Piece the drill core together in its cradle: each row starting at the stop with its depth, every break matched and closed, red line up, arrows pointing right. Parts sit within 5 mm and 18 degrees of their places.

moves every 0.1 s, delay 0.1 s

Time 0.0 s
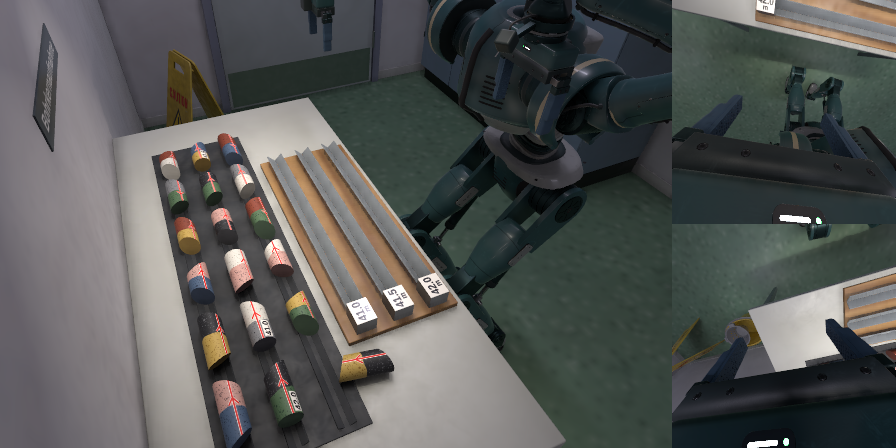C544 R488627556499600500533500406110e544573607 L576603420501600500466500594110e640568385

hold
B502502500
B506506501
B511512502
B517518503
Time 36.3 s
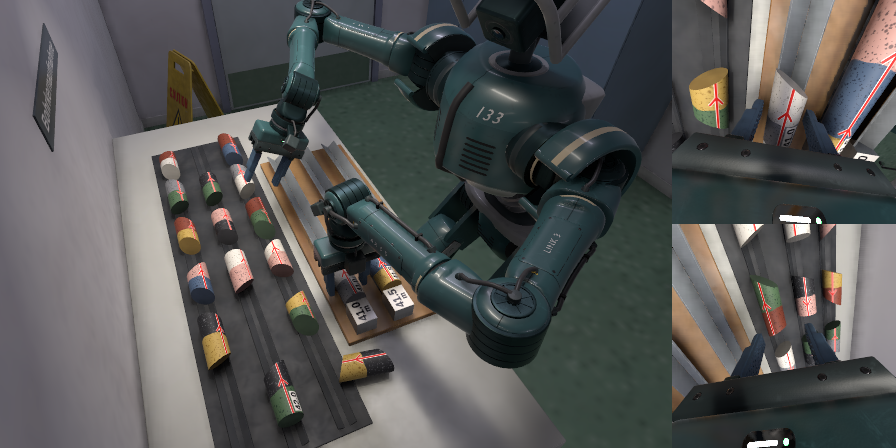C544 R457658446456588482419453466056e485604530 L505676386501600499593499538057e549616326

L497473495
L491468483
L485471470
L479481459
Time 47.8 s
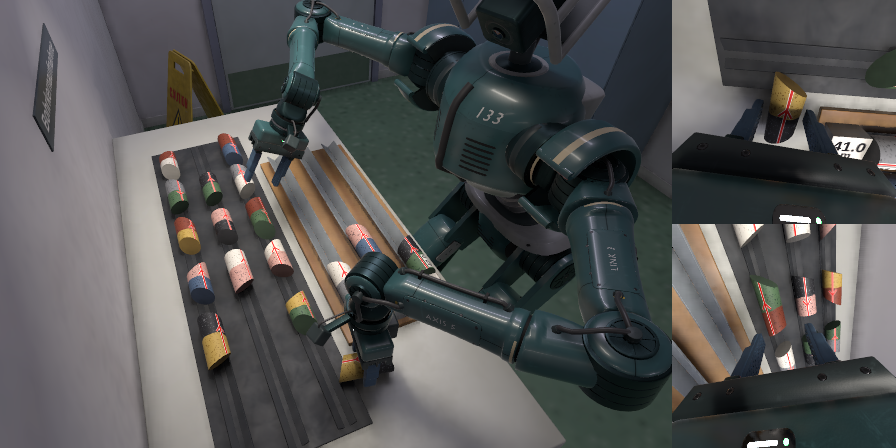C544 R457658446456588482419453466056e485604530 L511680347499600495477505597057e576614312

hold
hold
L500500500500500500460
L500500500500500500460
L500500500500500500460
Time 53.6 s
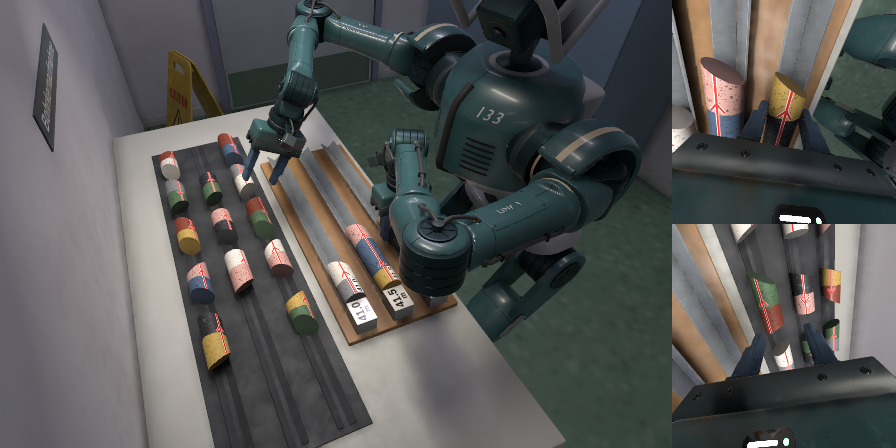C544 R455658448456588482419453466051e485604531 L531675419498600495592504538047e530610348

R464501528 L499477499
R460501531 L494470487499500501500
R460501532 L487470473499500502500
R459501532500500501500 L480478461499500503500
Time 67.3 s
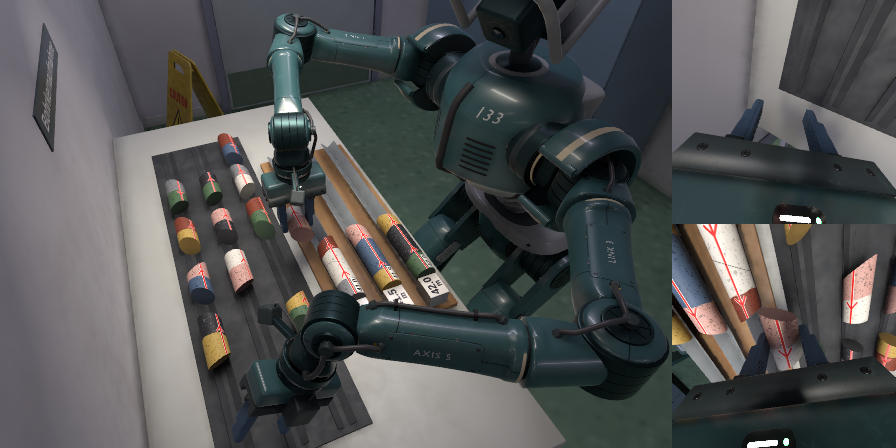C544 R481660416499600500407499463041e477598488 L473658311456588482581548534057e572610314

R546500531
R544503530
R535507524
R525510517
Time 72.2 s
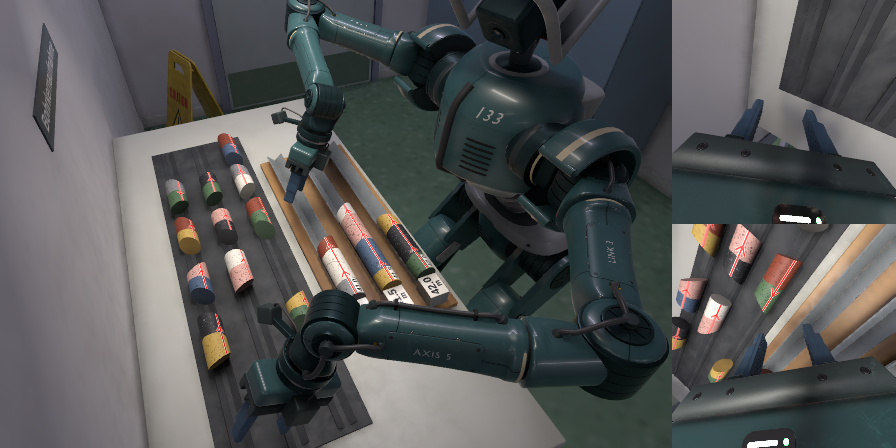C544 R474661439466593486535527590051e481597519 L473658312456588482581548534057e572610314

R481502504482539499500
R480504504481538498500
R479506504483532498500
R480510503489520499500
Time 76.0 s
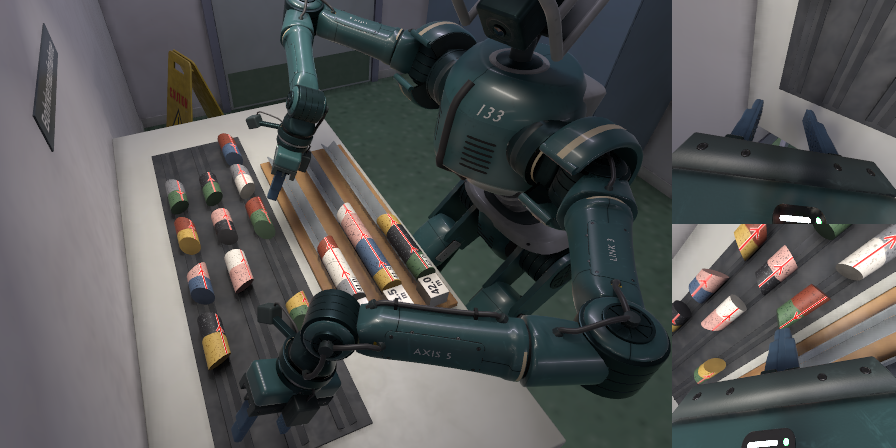C544 R465659434463592486485509598000e481594515 L473658312456588482581548534057e572610314

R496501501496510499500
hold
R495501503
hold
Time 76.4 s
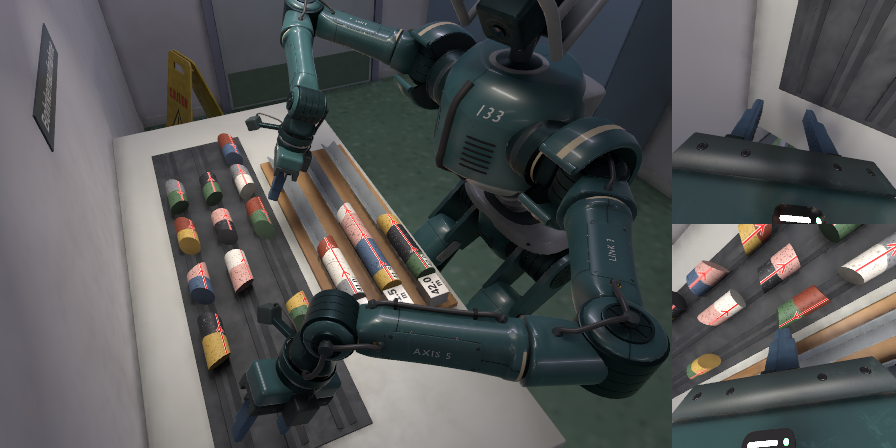C544 R464660435463592486493513599000e480595516 L473658312456588482581548534057e572610314

hold
R499501502498504500540
R498502503496508499540
R498502503494512498540
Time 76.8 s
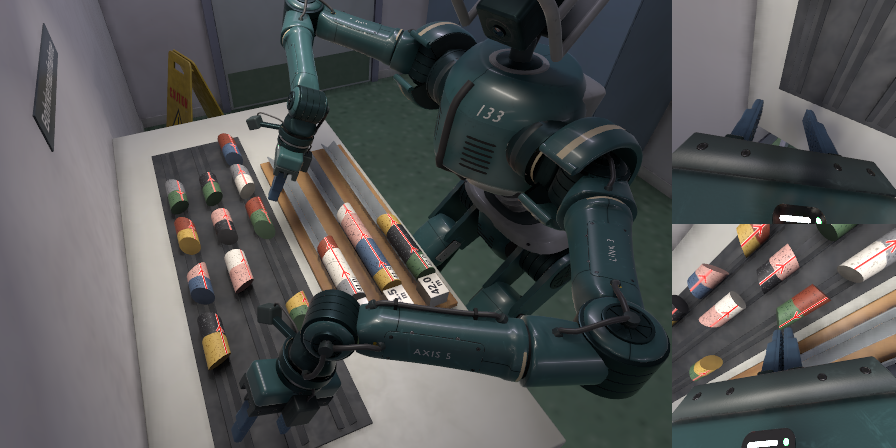C544 R464660435462591485499516599012e481596516 L473658312456588482581548534057e572610314

R498502503493515498540e501501503
R499503503493516498500
R499502502492517498500
R498502502492517498500
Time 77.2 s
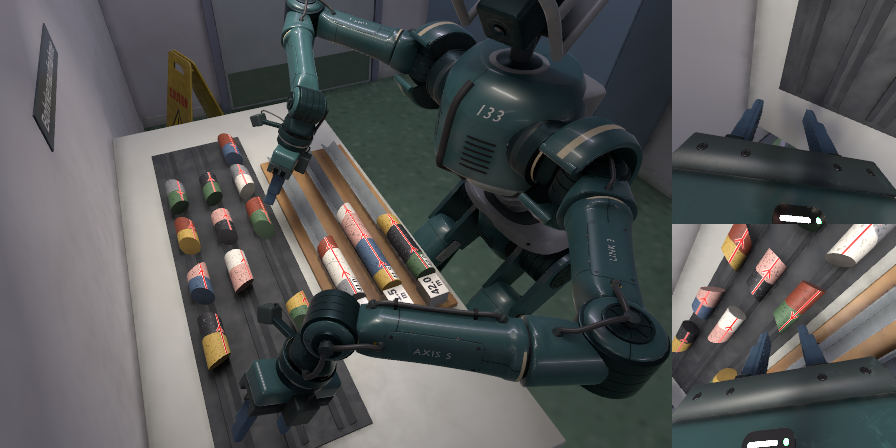C544 R464661436461591484523526594048e481597518 L473658312456588482581548534057e572609314

R498502503492517498500
R498502503492516498500
R498502502492516498500
R499502502492517498500
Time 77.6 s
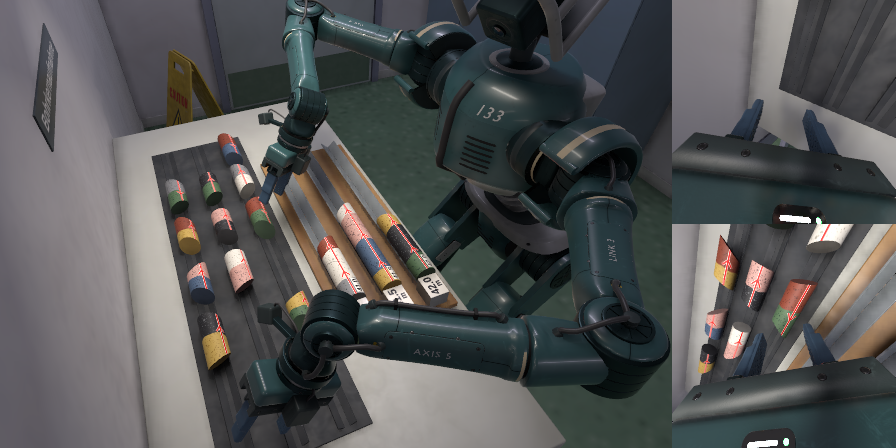C544 R463662437460590483543535583052e481599520 L473658312456588482581548534057e572609314

R499502503492517498500e501501503
R498502503492516497500
R498501502492516497500
R498502502492516498500
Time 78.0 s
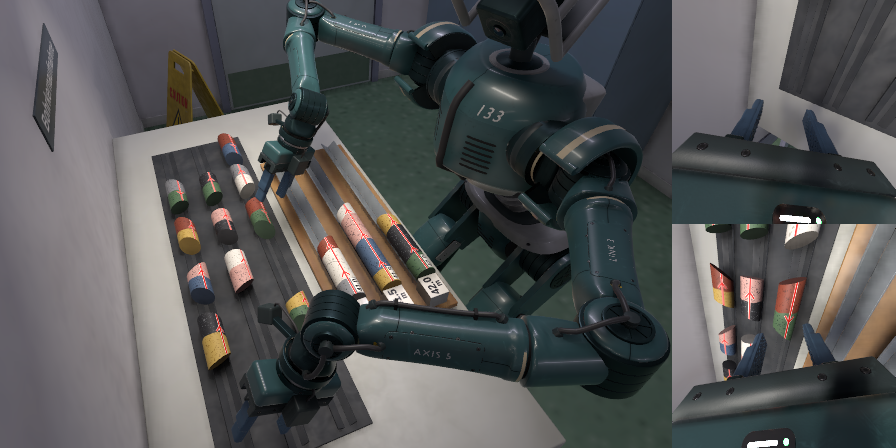C544 R462663438459589483563542565052e481600521 L473658312456588482581548534057e572610314

R499502503492516498500
R498502503491516497500
R498503503492515497500
R497505506494511499500
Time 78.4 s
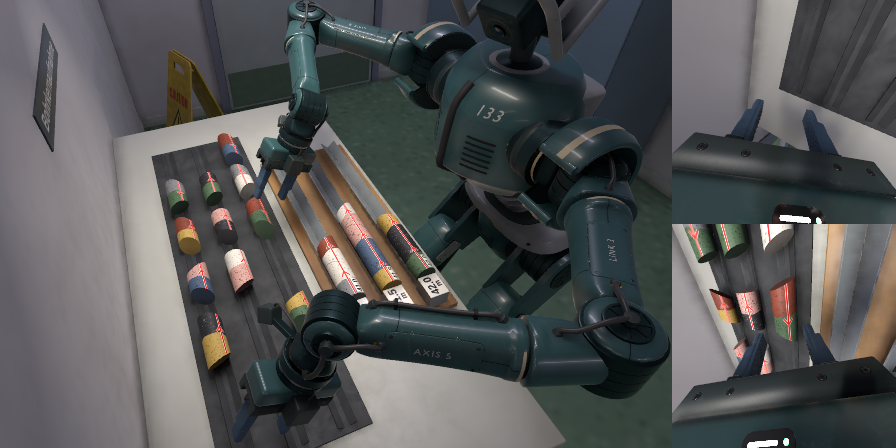C544 R461664440457588482579547539052e482604524 L473658312456588482581548534057e572610314

R496507508497506500500
R497506506
R499502502500501499500
hold
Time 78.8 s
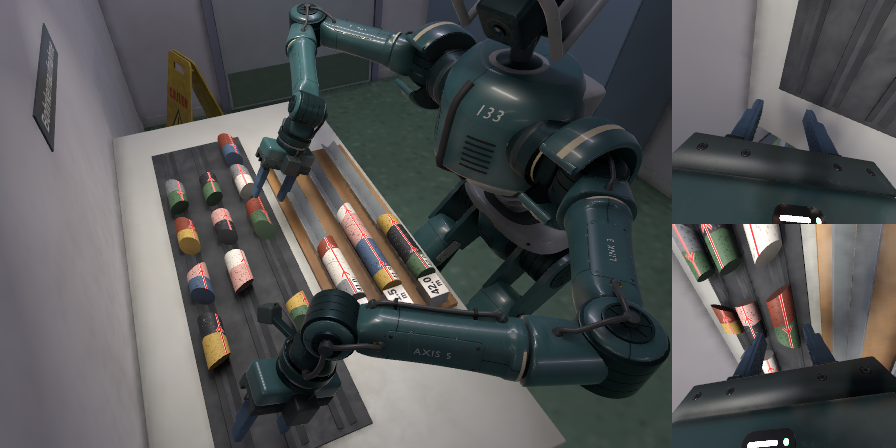C544 R460666442456588482581548533052e483605526 L473658312456588482581548534057e572610314

R500500499500500500500
hold
R499501500
R496508498501500500500e498498496
R492516495502501499500
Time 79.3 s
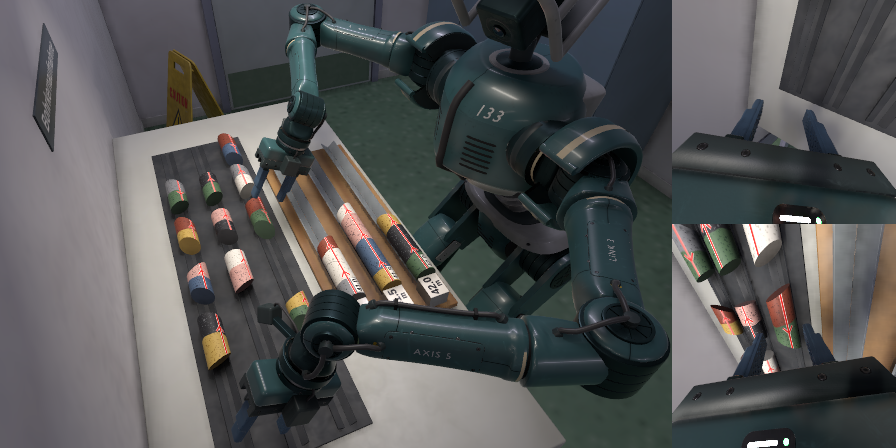C544 R460667442457588482582547533052e482605525 L473658312456588482581548534057e572610314

R488521493
R488524494501501499500
R491519496
R495512498
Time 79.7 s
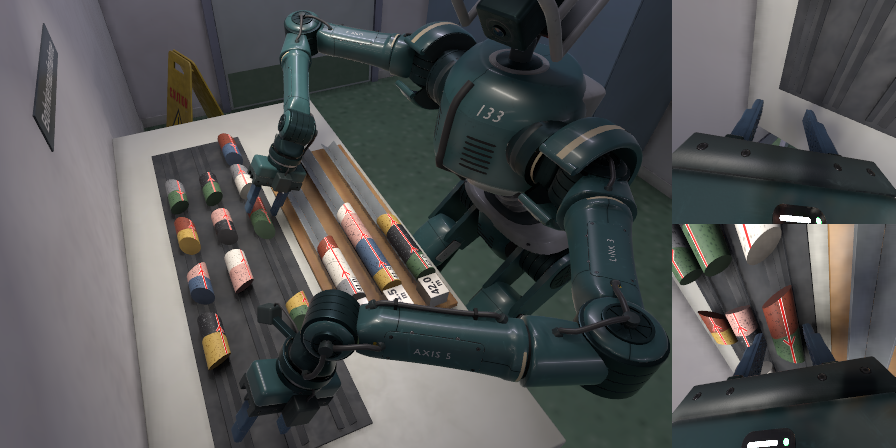C544 R455676439458589485583545533052e480609520 L473658312456588482581548534057e572610314

R498506499
R499502500
hold
hold
hold
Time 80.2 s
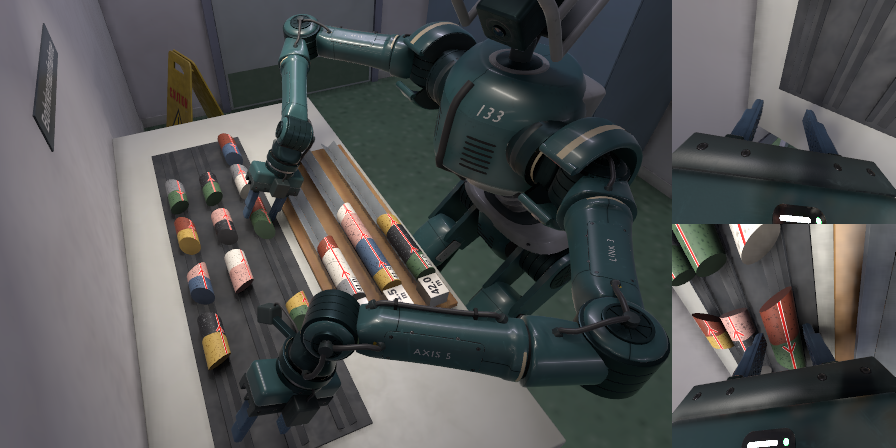C544 R454678439457589484583545533052e480610520 L473658312456588482581548534057e572610314

R500500500500500500460
R500500500500500500460
R500500500500500500460
R499500500500500500460
R499498500
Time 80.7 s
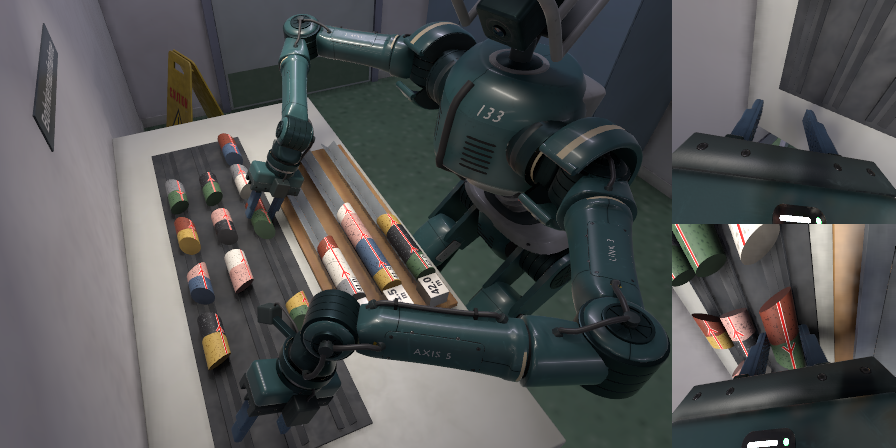C544 R454678439458589484583545533041e480610520 L473658312456588482581548534057e572610314

R499488500
R500475500500499501500
R504466498504491502500e502482501
R507463497509482502500e502478498
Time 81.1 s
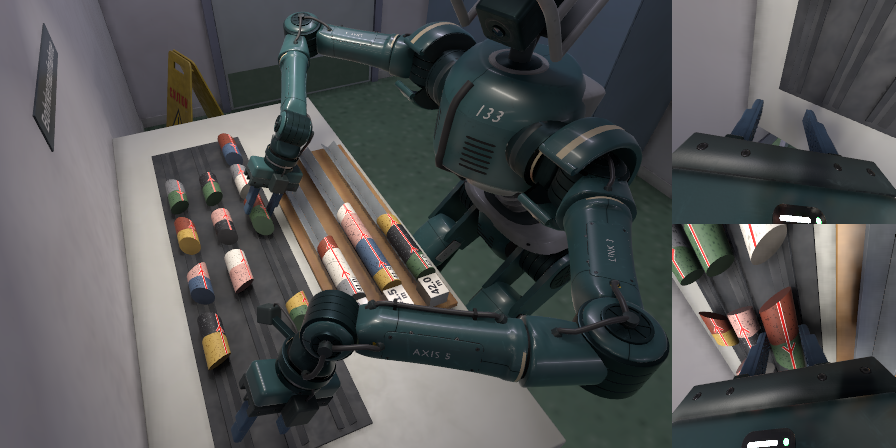C544 R454673439458589484583545533041e480608521 L473658312456588482581548534057e572610314

R510472496513472503500e502480497
R511484496516465504500e501485495
R512491495518462505500e500487493
R513494495518461505500e500488492
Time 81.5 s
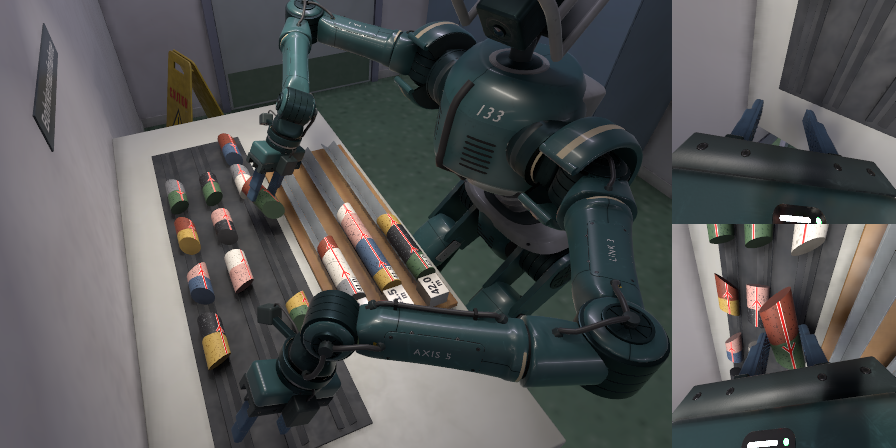C544 R458662438461591485561538569041e481599520 L473658312456588482581548534057e572609314

R514495495517460504500e500491493
R513495495516460504500e500491493
R514497495516460504500e500491492
R514498494516460504500
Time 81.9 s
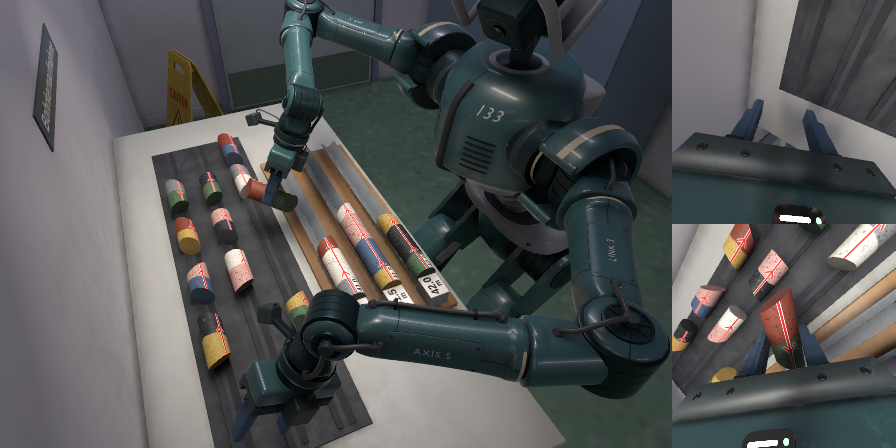C544 R464659435465592486500515599041e481594515 L473658312456588482581548534057e572610314

R514498494516460504500
R514498494515459504500
R514499495514459503500
R514499495514459503500e500492491
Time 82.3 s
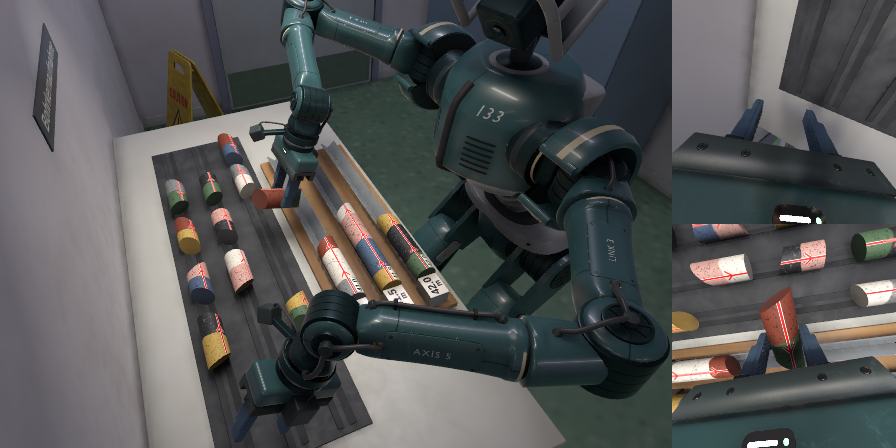C544 R470659433468594488449494586041e480593513 L473658312456588482581548534057e572610314

R515499495514459503500e500491490
R515499494513459503500e500494490
R515500494513459503500e500495489
R514500495512459503500
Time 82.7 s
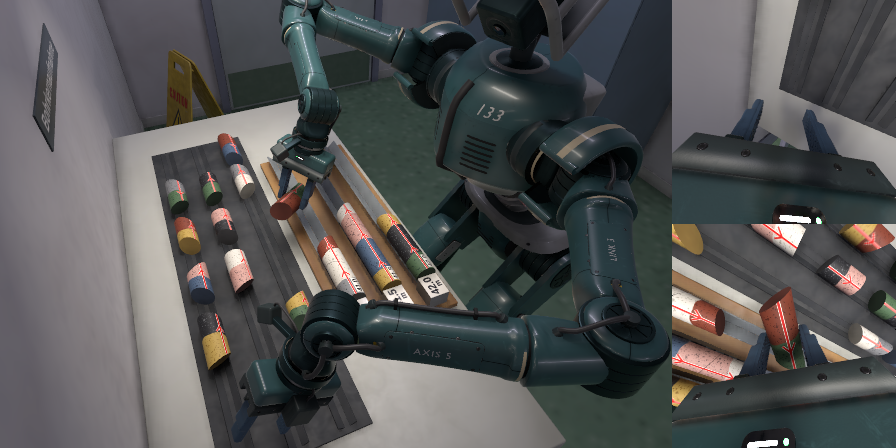C544 R476659430472595489408477530041e480589507 L473658312456588482581548534057e572610314

R515500495512459503500
R516501494511462502500
R518504492507474501500
R517506493503486501500
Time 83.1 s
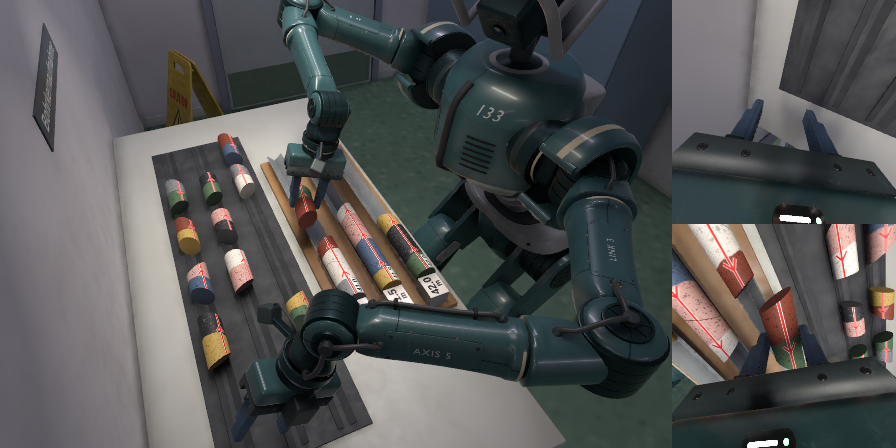C544 R482660428475596490407474476041e480589504 L473658312456588482581548534057e572609314

R511504496501494501500
R504501499
hold
hold
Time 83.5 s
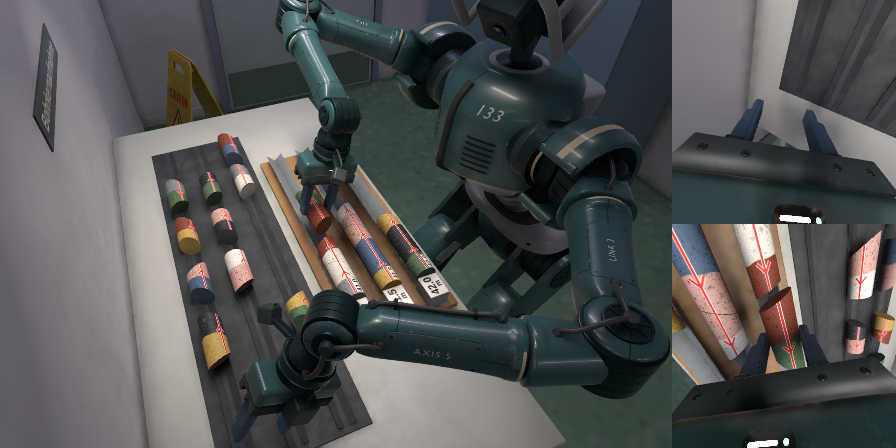C544 R487662426476597490411474463041e479589500 L473658312456588482581548534057e572609314

R500507499
R501514498501501500500
R501516497
R501514497e498505493
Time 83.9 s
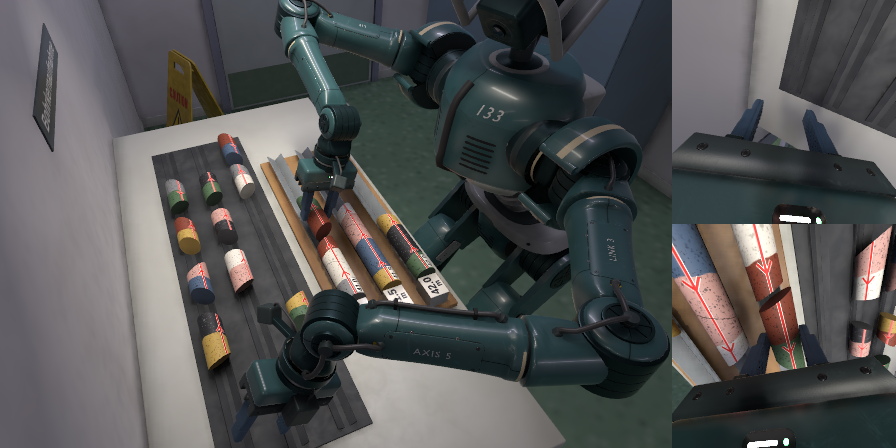C544 R487666425476597491410474464041e478591499 L473658312456588482581548534057e572609314

R501512499e499503495
R501510499500501500500
R501507499
R501505498
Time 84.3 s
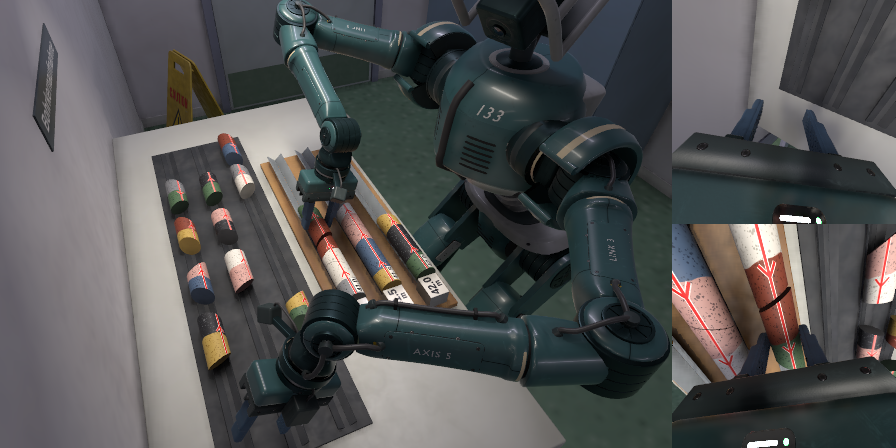C544 R487671424476597491410474465041e478593496 L473658312456588482581548534057e572609314

R501503499
R500502500
R500501500
hold
